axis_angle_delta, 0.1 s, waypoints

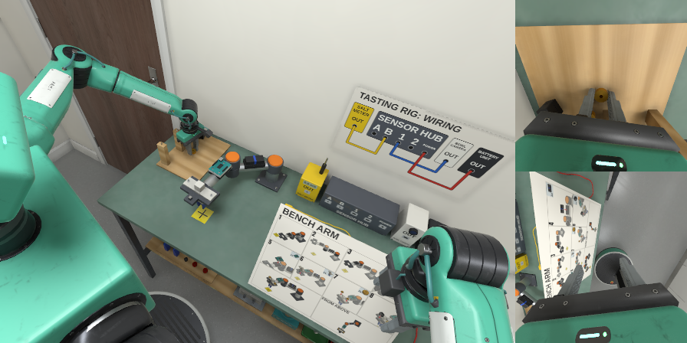R 440 -460 367, -1 0 -100, -81 -59 1, 70. L 609 371 25, 1 0 -100, -100 -8 -1, 25. Base. Camera 140 -346 880, 52 39 -76, 69 -72 10

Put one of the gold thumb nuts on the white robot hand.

right position: 0.0 0.0 0.0; rotation: -0.60 0.36 -0.71 0.2
left position: 0.0 0.0 0.7; rotation: -0.27 -0.77 0.58 0.4; gripper: 1.5
base: 0.0 -0.1 0.0
